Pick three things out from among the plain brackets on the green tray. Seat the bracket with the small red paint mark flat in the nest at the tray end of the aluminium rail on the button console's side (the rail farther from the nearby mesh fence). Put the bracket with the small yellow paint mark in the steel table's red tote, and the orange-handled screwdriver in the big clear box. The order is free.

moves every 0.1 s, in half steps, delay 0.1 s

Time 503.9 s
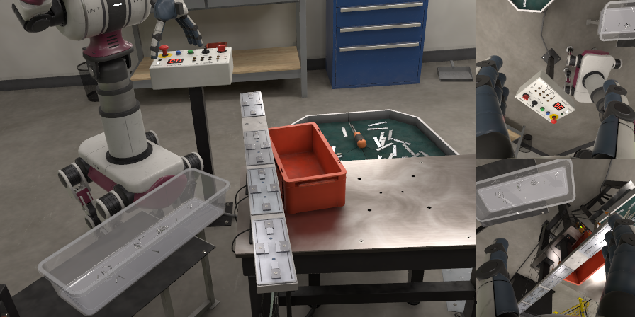C530 R445606599501600499573500568126t500425645i523574647m500574647r477574647e369524598 L497580688501600499426500432126t500576645i523426647m500426647r477426647e420503696

hold
R487498493
R469492482
R446488467
R427486454
R416486447
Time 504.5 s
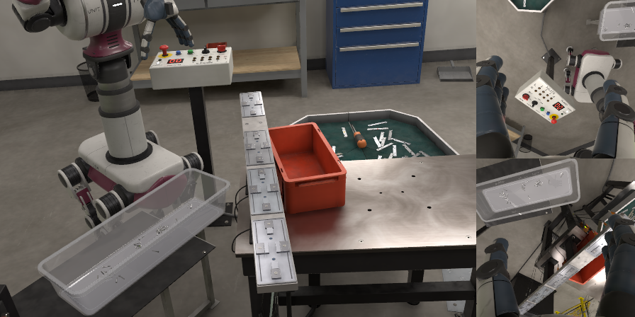C530 R434604593501600499573500568126t500425645i523574647m500574647r477574647e358522594 L497580688500600499426500432126t500576645i523426647m500426647r477426647e420503696

R411488444
R412490446
R414490445
R414488445
R414486447
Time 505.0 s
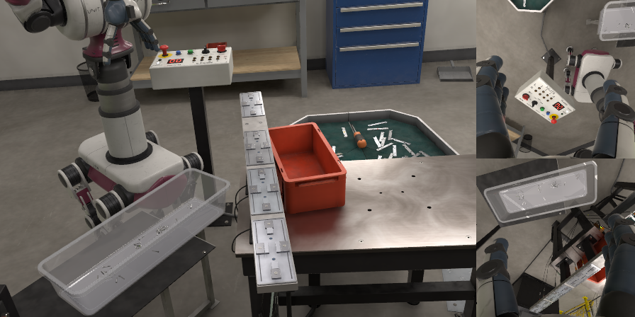C530 R411601578501600499573500568126t500425645i523574647m500574647r477574647e335520588 L497580688500600499426500432126t500576645i523426647m500426647r477426647e421503696

R415486449
R417490449
R429494455
R450494468
R471494482
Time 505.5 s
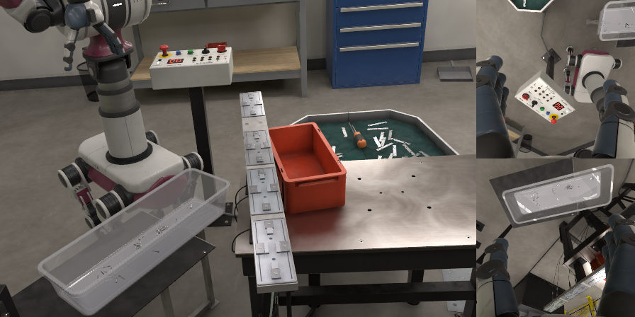C530 R392598566501600499573499568126t500425645i523574647m500574647r477574647e316524585 L497580688500600499426500432126t500576645i523426647m500426647r477426647e421503696

R489498493
hold
hold
hold
L500502500
L501506496503504503500
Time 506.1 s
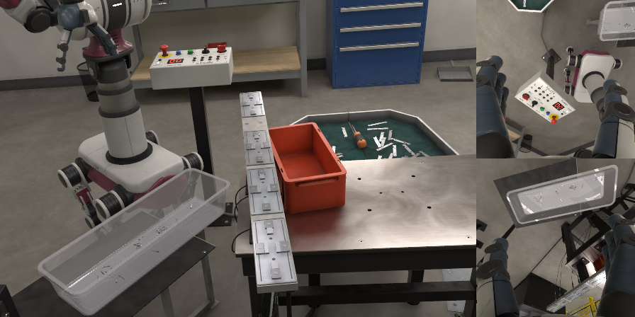C530 R390598565501600499573500568126t500425645i523574647m500574647r477574647e315524585 L497580688501600499426500432126t500576645i523426647m500426647r477426647e420503696

L504516486508512506500e520504496
L505528477511520509500e534506494
L507538468514528512500e546508492
L508548460517536515500e559514488
L510558451518542517500e571520486
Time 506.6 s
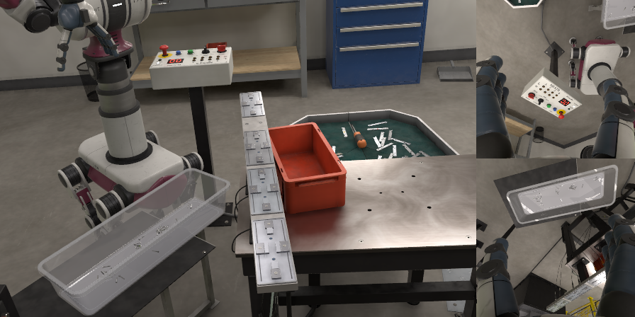C530 R390598565501600499573500568126t500425645i523574647m500574647r477574647e315524585 L498587683493599510416500446126t500576645i523426647m500426647r477426647e431505694

L511564442518548517500e579526486
L510570432516552518500e586534488
L510572426510556518500e593544488
L514574418505556517500e598554490
L516572411498554515500e601562493
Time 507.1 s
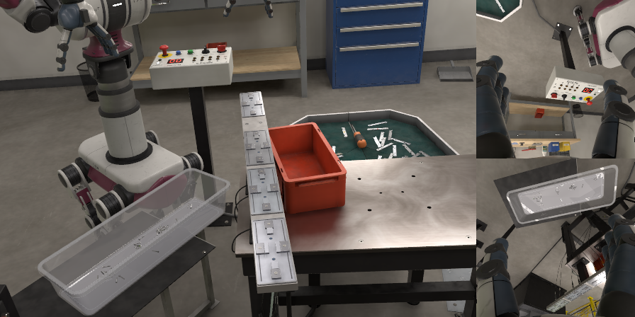C530 R390598565501600499573500568126t500425645i523574647m500574647r477574647e315524585 L501605666486595529401489490126t500576645i523426647m500426647r477426647e454516690

L520568410492552513500e601570500
L527562412485546511500e596578505
L539556417479536507500e594586512
L554548424476526503500e586590519
L568538443473518500500e581592525
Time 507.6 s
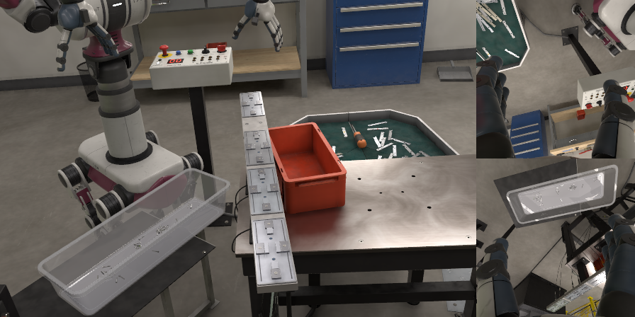C530 R390598565501600499573500568126t500425645i523574647m500574647r477574647e315524585 L509622643488596525407481532126t500576645i523426647m500426647r477426647e479538691

L585534465474508496500e572592536
Re502502499 L601530487475496493500e564590543
L611530513477488493500e555584548
L616532541481482491500e548578552
L615534565487476492500e538574553
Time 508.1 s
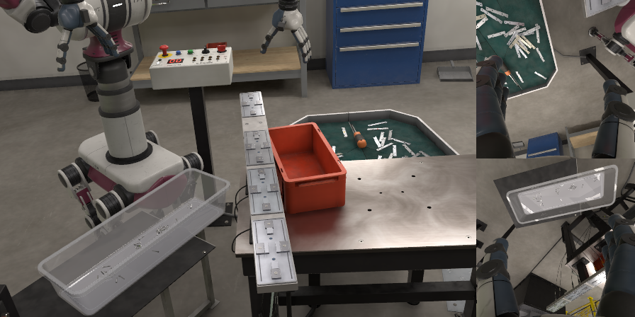C530 R390598565501600499573500568126t500425645i523574647m500574647r477574647e315524585 L534630639492600504407491535126t500576645i523426647m500426647r477426647e495561702

L609534581491474492500e529564552
L600536590496474493500e520556550
L586534594500474492500e517548547
L569530592500476494500e515538541
L552522580501480496500e509528535
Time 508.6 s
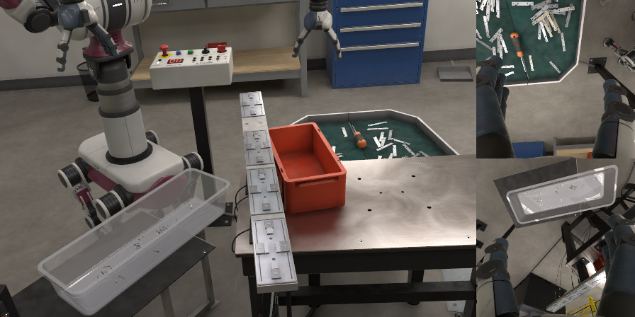C530 R390598565501600499573500568126t500425645i523574647m500574647r477574647e315524585 L560640661498600498401498512126t500576645i523426647m500426647r477426647e501576714

L537518564503486497500e505522523
L523514541503490497500
R499500498 L510506518
L504500505
hold
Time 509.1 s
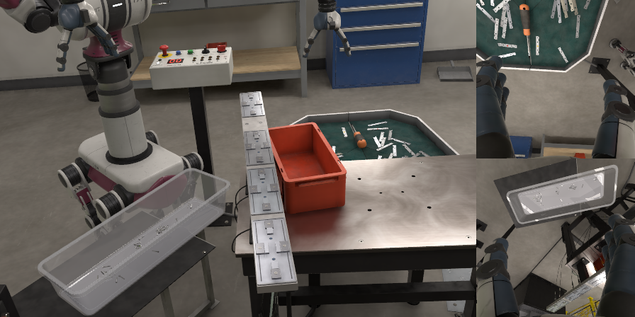C530 R390598565501600499573500568126t500425645i523574647m500574647r477574647e315524585 L567643674500600499400500502126t500576645i523426647m500426647r477426647e502579717

hold
hold
hold
R500502500 L498500501
R500510500 L500508500
R500522500e501514497 L500520500e504504499
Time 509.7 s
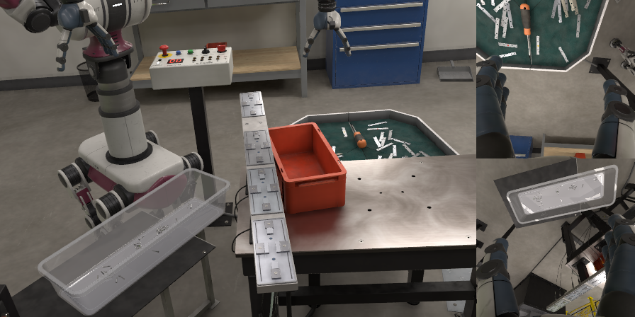C530 R390598565501600499573500568126t500425645i523574647m500574647r477574647e315524585 L567643674500600499400500502126t500576645i523426647m500426647r477426647e502579717

R500534500e503526495 L499532498501500502500e509506501
R501542497501500502500e503536495 L502542499e513514507
R501548497e504540492 L502548499501500502500e515520508
R502556499503500501500e505542488 L500558500e517522507
R502556499e503544484 L501558502e517524507
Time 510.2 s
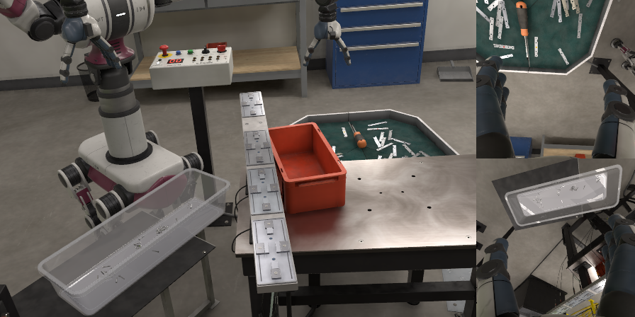C530 R390609565500600499573501568126t500425645i523574647m500574647r477574647e316533583 L567654673499600500400499503126t500576645i523426647m500426647r477426647e505583718

R502546499e498548480 L500548500502500499500e515522508
R502540499e490560469 L500538500e515520508
R500538500501500502500e487572460 L500536500501500502500e515520508
R500542500503500501500e487588452 L500542500e517522507
R502544499e488598447 L500546500e518524509
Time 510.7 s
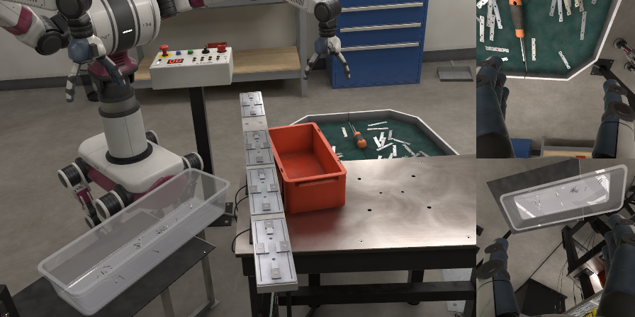C530 R391621565499600500573500568126t500425645i523574647m500574647r477574647e314551574 L567667673499600501400499503126t500576645i523426647m500426647r477426647e509589721

R501542497e491594452 L500542500e516524510
R500538500e495586458 L500536500e515524508
R500536500e498580461 L501536502e515524508
R500538500e501578464 L500538500e514524506
R500536500e502576466 L500538500e514524506
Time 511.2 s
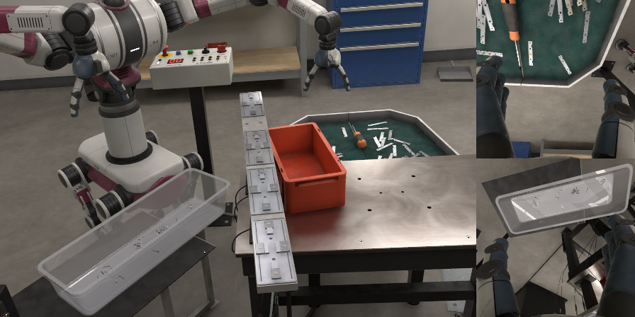C530 R391632565499600501573500568126t500425645i523574647m500574647r477574647e312574562 L567678674498600501400498502126t500576645i523426647m500426647r477426647e513596723

R500536500e502578466 L500536500e514526506
R500536500e504576467 L501534502e513526507
R498534501e506568473 L500532500e510524505
R498534501500500500500e506568473 L498532501e510524505
R498532501e507564475 L498532501e510522505
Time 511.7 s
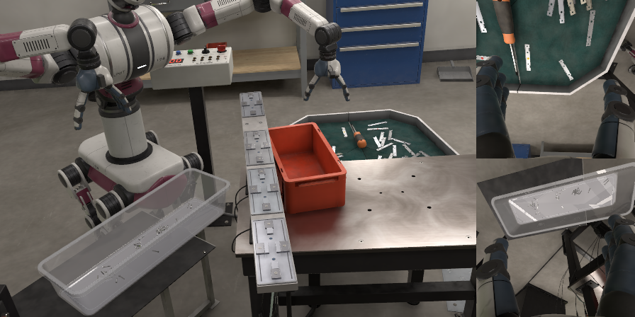C530 R391642565499600501573500568126t500425645i523574647m500574647r477574647e313594554 L567688674498600501400498502126t500576645i523426647m500426647r477426647e516602725

R500532500500500500500e507564477 L500530500500500500500e508524506
R499534503e509570474 L500532500e509538514
R497534503497500499500e509570476 L499532498498500501500e513562529
R499526503e508560479 L499522498497500499500e510576537
R499514503e504538486 L503510501e505556530
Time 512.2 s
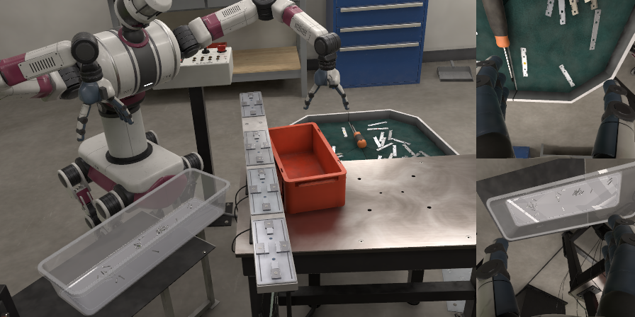C530 R390651565500600499573500568126t500425645i523574647m500574647r477574647e315611548 L567696673499600500400499502126t500576645i523426647m500426647r477426647e518615731

R499504503500500500500e503514495 L503500501499500498500e502528514
Re502500499 Le501506504
R498502501 L498502501
hold
hold
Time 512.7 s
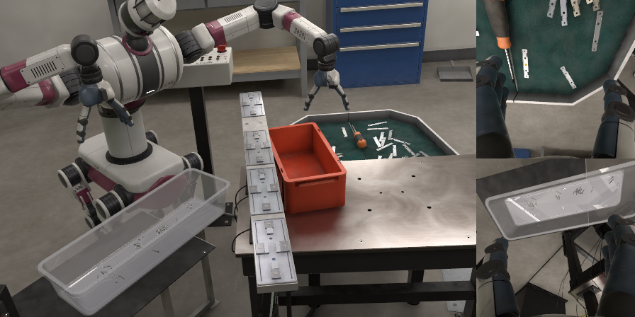C530 R390651565501600499573500568126t500425645i523574647m500574647r477574647e315613548 L567696673500600499400500503126t500576645i523426647m500426647r477426647e519619733

L517510493t500497500i500503500m500503500r500503500e505508484
L534518483t500489500i500511500m500511500r500511500e514512464
R502502499 L549524474499500498500t500488500i500512500m500512500r500512500e520522452
L558526471t500490500i500511500m500511500r500511500e521524441
L562530472t500492500i500511500m500511500r500511500e520520429
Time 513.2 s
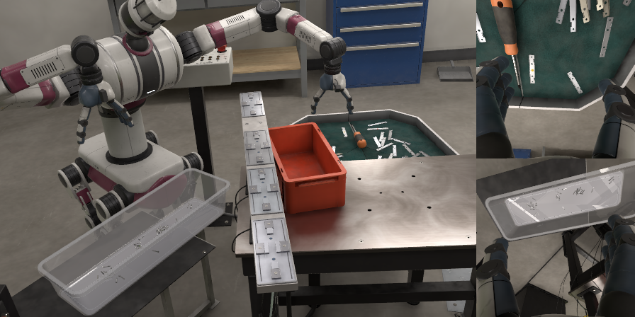C530 R390651565501600499573500568126t500425645i523574647m500574647r477574647e315613548 L575700670500600499400500502110t500565645i523438647m500438647r477438647e522622723

L564530469501500496500t500494500i500511500m500511500r500511500e516518424
L564526471t500494500i500511500m500511500r500511500
L563522474t500493500i500511500m500511500r500511500
L555522474499500496500t500492499i500511500m500511500r500511500
L541518479t500491499i500510500m500510500r500510500
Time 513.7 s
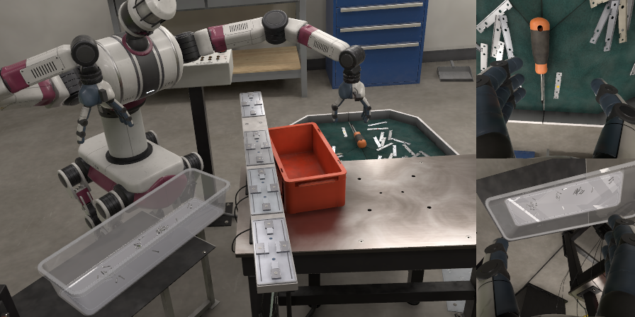C530 R390652565501600499573500568126t500425645i523574647m500574647r477574647e315613548 L592707662501600499400501502084t500556646i523454647m500454647r477454647e526630701

L522508489t500491500i500505500m500505500r500505500
L507502496t500490500i500504500m500504500r500504500
Lt500490500
Lt500498500i500503500m500503500r500503500
Lt500487499i500509499m500509499r500509499
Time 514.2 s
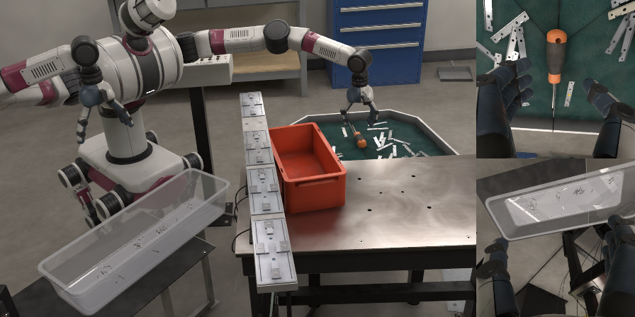C530 R390652565501600499573500568126t500425645i523574647m500574647r477574647e315613548 L596708660503600499400503502064t500543645i523462647m500462647r477462647e526633696

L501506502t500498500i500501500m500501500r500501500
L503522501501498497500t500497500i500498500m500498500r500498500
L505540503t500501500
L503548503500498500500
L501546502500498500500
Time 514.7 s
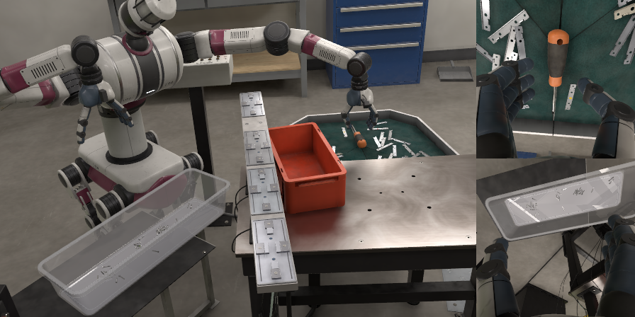C530 R390652565501600499573500568126t500425645i523574647m500574647r477574647e315613548 L596714661504600500400504501058t500539645i523463647m500463647r477463647e526637695

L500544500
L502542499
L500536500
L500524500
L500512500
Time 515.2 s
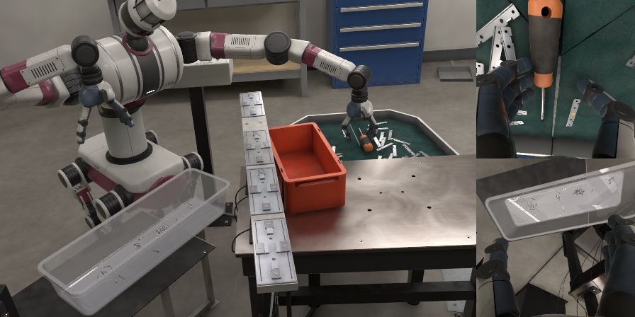C530 R390652565501600499573500568126t500425645i523574647m500574647r477574647e315613548 L596725661504600500400504501059t500539645i523462647m500462647r477463647e525643691

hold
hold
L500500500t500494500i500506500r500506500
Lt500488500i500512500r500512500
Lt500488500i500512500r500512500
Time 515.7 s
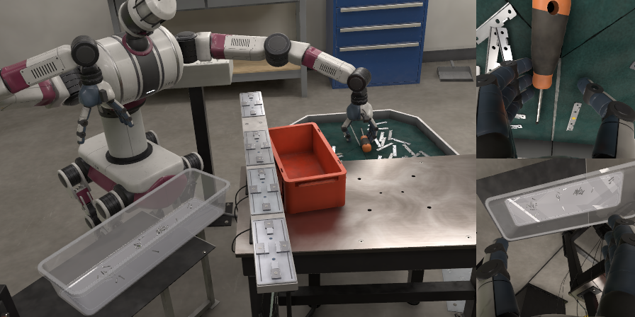C530 R390652565501600499573500568126t500425645i523574647m500574647r477574647e315613548 L596725661504600500400504501057t500537645i523464647m500462647r477465647e525644691

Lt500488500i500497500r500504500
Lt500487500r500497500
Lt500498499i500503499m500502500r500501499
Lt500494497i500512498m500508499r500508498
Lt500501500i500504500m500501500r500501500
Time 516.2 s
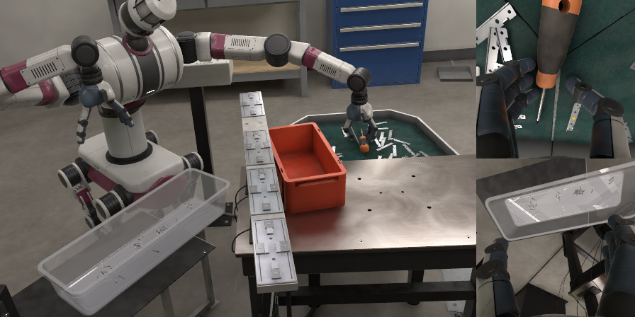C530 R390652565501600499573500568126t500425645i523574647m500574647r477574647e315613548 L596726661504600500400504501042t500523645i523468647m500463647r477471646e525644691

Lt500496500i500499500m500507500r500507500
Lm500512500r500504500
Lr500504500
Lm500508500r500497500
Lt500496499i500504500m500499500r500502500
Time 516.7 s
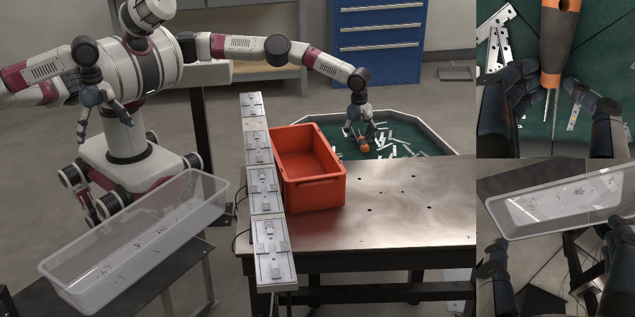C530 R390652565501600499573500568126t500425645i523574647m500574647r477574647e315613548 L596725661504600500400504501026t500519644i523470646m500475647r477478646e525644691

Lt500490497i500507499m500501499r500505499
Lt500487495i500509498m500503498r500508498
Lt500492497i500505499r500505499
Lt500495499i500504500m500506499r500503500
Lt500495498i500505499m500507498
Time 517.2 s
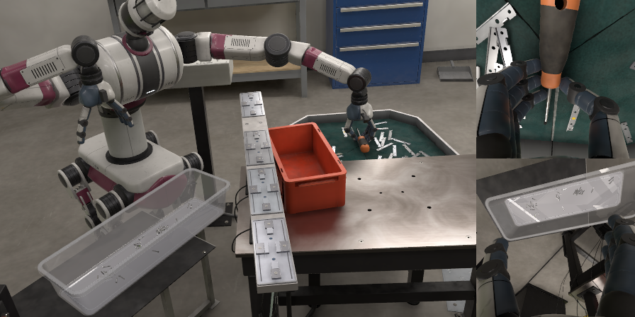C530 R390652565501600499573500568126t500425645i523574647m500574647r477574647e315613548 L596726661504600500400504501021t500513643i523475646m500474646r477482645e525644691

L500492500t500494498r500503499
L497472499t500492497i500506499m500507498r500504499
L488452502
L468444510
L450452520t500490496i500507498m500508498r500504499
